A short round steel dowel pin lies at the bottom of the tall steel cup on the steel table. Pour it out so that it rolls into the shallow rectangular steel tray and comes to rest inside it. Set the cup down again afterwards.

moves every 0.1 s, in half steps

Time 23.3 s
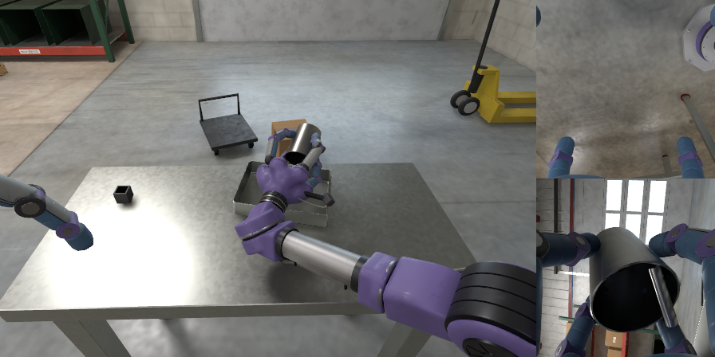C539 R521609413537482591440570539063t500453678i545500678m500536678r462500678 L428562286500600500585500552195t500610679i610500679m500390679r390500679

R498488496508500496500
hold
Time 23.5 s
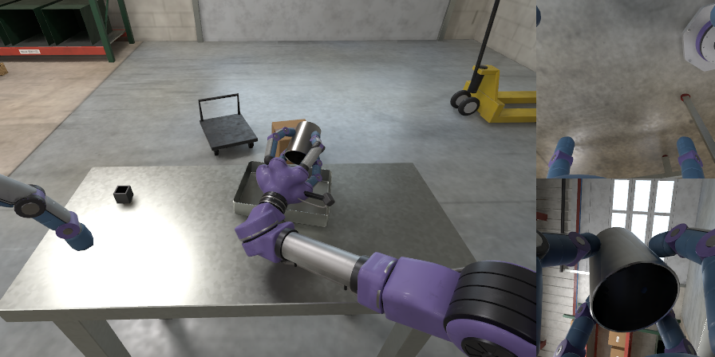C539 R520607413537479591440570540063t500453678i545500678m500536678r462500678 L428562286500600500585500552195t500610679i610500679m500390679r390500679

hold
hold
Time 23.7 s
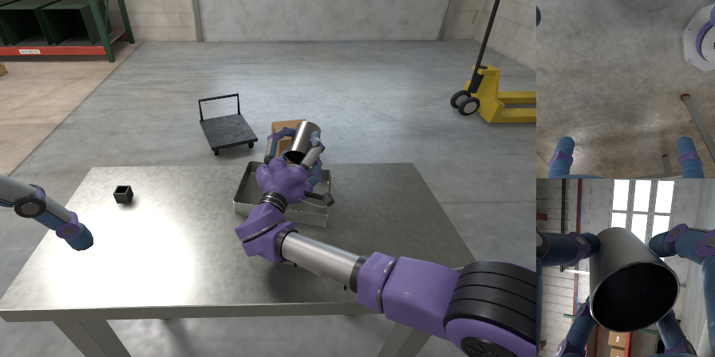C539 R520607413537479591441570540063t500453678i545500678m500536678r462500678 L428562286500600500585500552195t500610679i610500679m500390679r390500679

hold
hold
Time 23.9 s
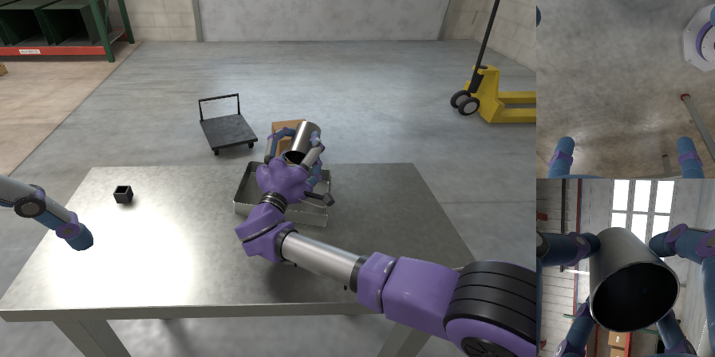C539 R520607413537479591441570540063t500453678i545500678m500536678r462500678 L428562286500600500585500552195t500610679i610500679m500390679r390500679

R503508502496500502500
R504516505489500505500
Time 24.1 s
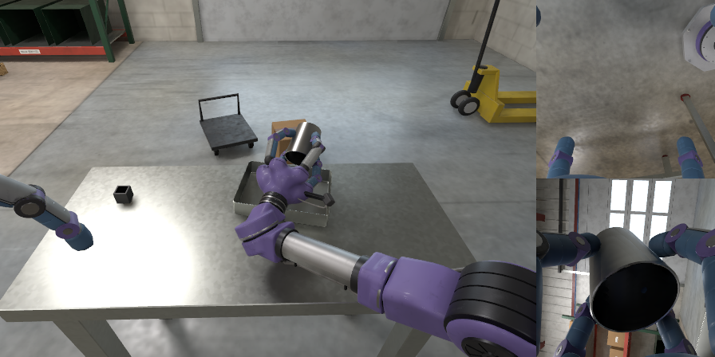C539 R521609413537482591440570539063t500453678i545500678m500536678r462500678 L428562286500600500585500552195t500610679i610500679m500390679r390500679

R504524508480500508500
R504530512472500512500
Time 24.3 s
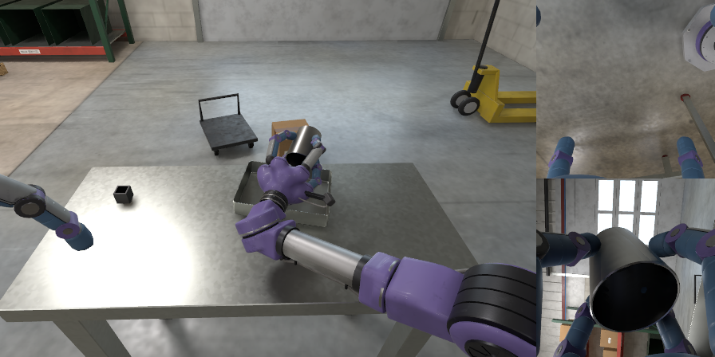C539 R521612414538491592437571533063t500453678i545500678m500536678r462500678 L428562286500600500585500552195t500610679i610500679m500390679r390500679

R505532513466500513500
R505528513465502515500
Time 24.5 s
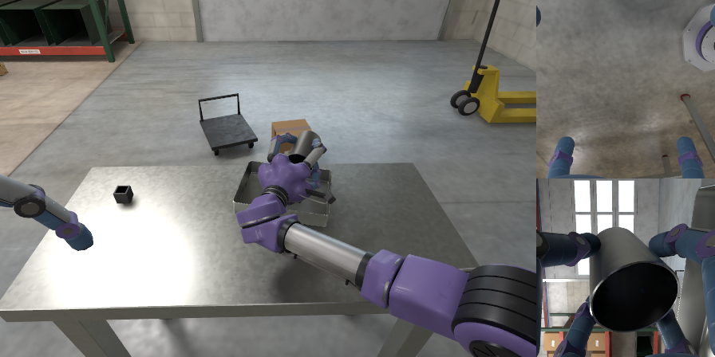C539 R522616415538504592434571524063t500453678i545500678m500536678r462500678 L428562286500600500585500552195t500610679i610500679m500390679r390500679

R504522512465502515500t500510497m502489496r515497494
R502514514465504515500
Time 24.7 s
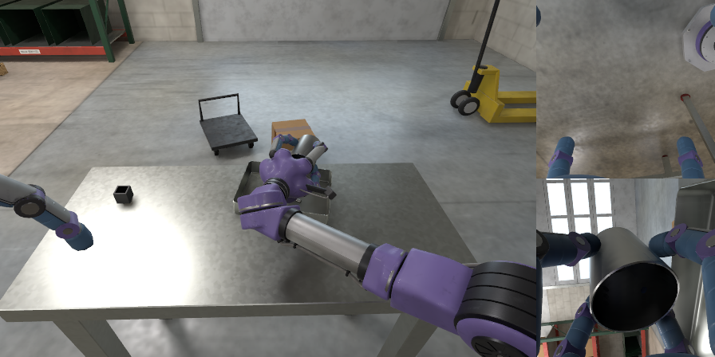C539 R522619417538518591430570516063t500453678i545500678m500536678r462500678 L428562286500600500585500552195t500610679i610500679m500390679r390500679

R502506511465508515500
R502496511465512515500
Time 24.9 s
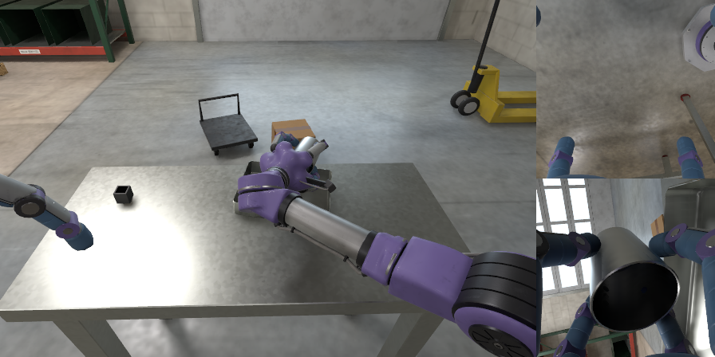C539 R523620418540531586427567510063t500453678i545500678m500536678r462500678 L428562286500600500585500552195t500610679i610500679m500390679r390500679

R502490511467514516500
R500484510468516517500
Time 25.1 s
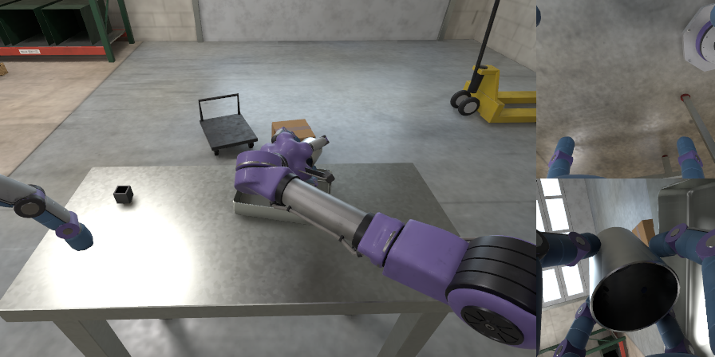C539 R523619419542543580423564506063t500453678i545500678m500536678r462500678 L428562286500600500585500552195t500610679i610500679m500390679r390500679

R500480507470518515500
R496476502471520516500
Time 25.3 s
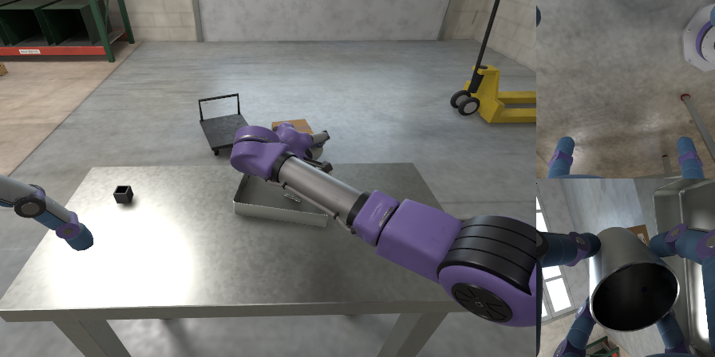C539 R523617419544554572420560505063t500453678i545500678m500536678r462500678 L428562286500600500585500552195t500610679i610500679m500390679r390500679

R489474495473520518500
R483472486473520518500
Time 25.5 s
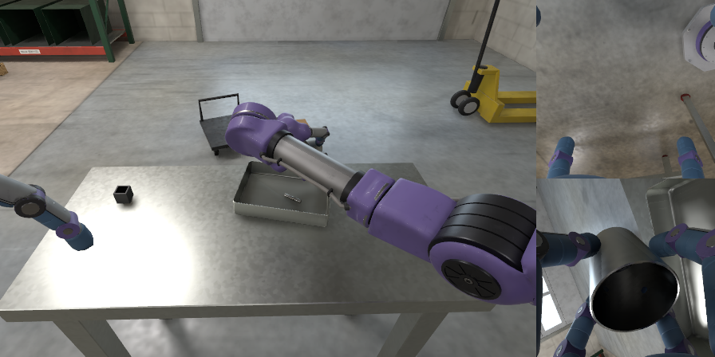C539 R522615418545563563416555505063t500453678i545500678m500536678r462500678 L428562286500600500585500552195t500610679i610500679m500390679r390500679

R475472477472522519500
R466474468473522520500
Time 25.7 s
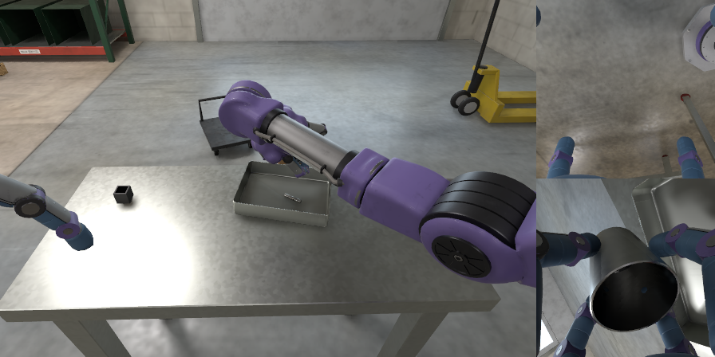C539 R519612415545572553413549507063t500453678i545500678m500536678r462500678 L428562286500600500585500552195t500610679i610500679m500390679r390500679

R457476457475522521500
R451478445475522521500
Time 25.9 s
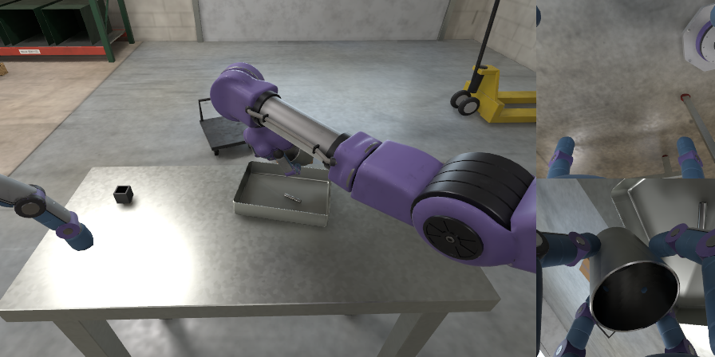C539 R514610409542580543410542510063t500453678i545500678m500536678r462500678 L428562286500600500585500552195t500610679i610500679m500390679r390500679

R444480438477520523500
R438484432477520523500
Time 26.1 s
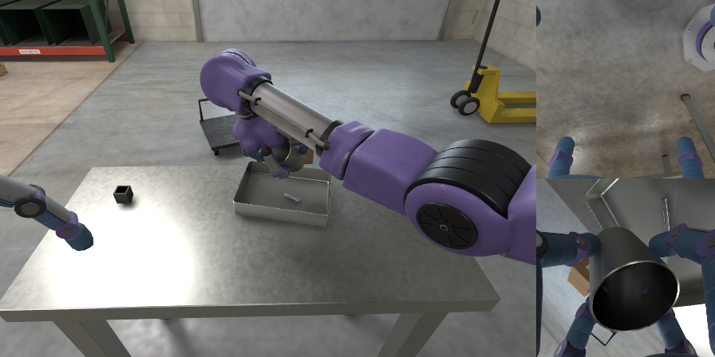C539 R507608402538586534407535513063t500453678i545500678m500536678r462500678 L428562286500600500585500552195t500610679i610500679m500390679r390500679

R436488428478522524500
R434490426480522525500
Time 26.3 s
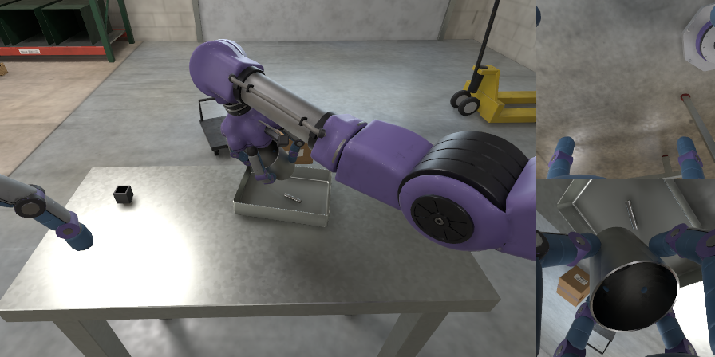C539 R500607394532592524406528518063t500453678i545500678m500536678r462500678 L428562286500600500585500552195t500610679i610500679m500390679r390500679

R436494425479522527500
R437498426480522528500
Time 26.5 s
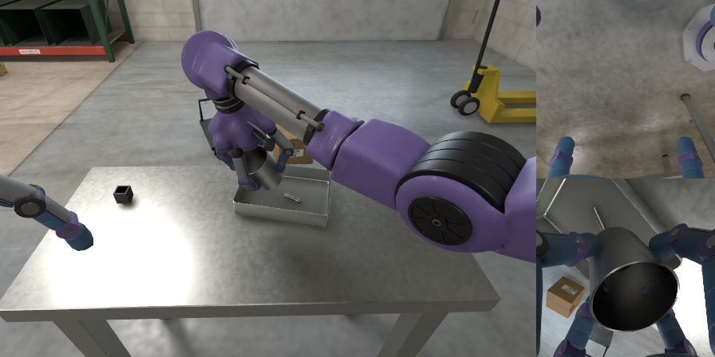C539 R493606386524596516405520524063t500453678i545500678m500536678r462500678 L428562286500600500585500552195t500610679i610500679m500390679r390500679

R436502425481522526500
R435508422483520527500
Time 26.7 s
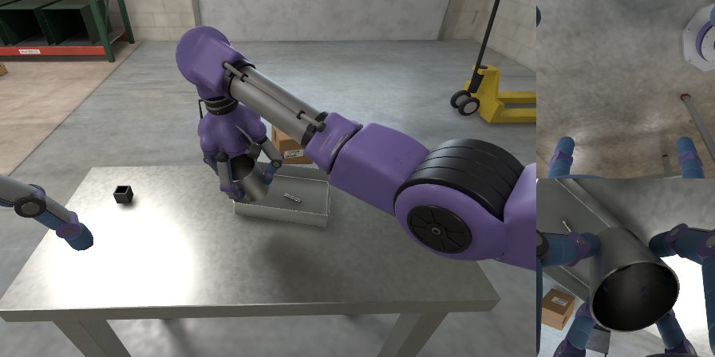C539 R485607378515598508405512530063t500453678i545500678m500536678r462500678 L428562286500600500585500552195t500610679i610500679m500390679r390500679

R435510422483520527500
R436516420485522528500
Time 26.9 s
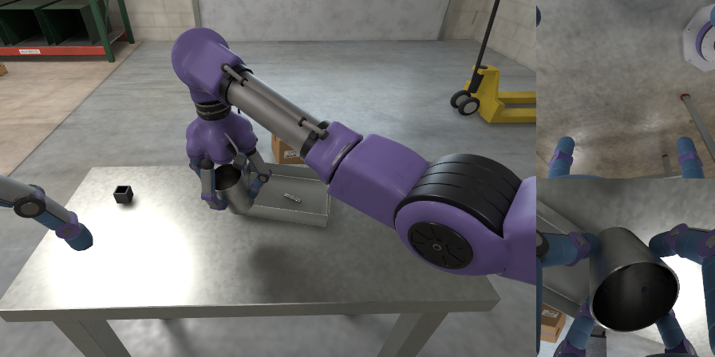C539 R478608370505600503407504536063t500453678i545500678m500536678r462500678 L428562286500600500585500552195t500610679i610500679m500390679r390500679

R434516421486522527500
R433520418486522527500
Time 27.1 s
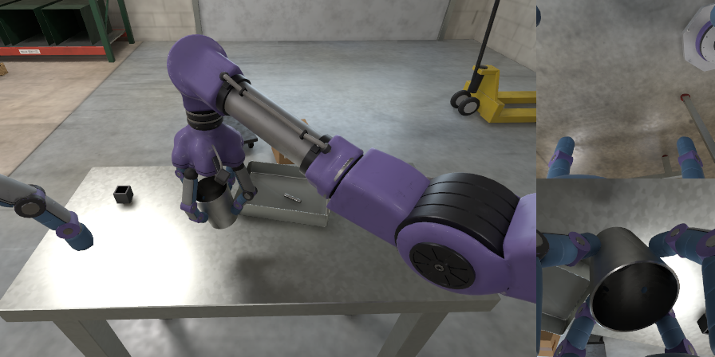C539 R471610361496600498410497543063t500453678i545500678m500536678r462500678 L428562286500600500585500552195t500610679i610500679m500390679r390500679

R435524419488522528500i485500495r514497495
R435530419490520527500
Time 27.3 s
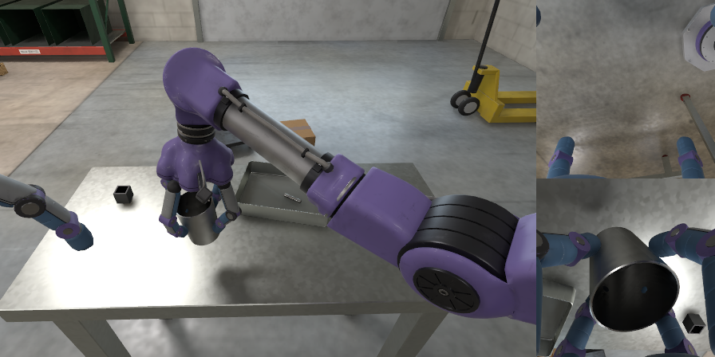C539 R463612353485599495414490551063t500453678i545500678m500536678r462500678 L428562286500600500585500552195t500610679i610500679m500390679r390500679

R436538420491520526500
R442548427495518521500
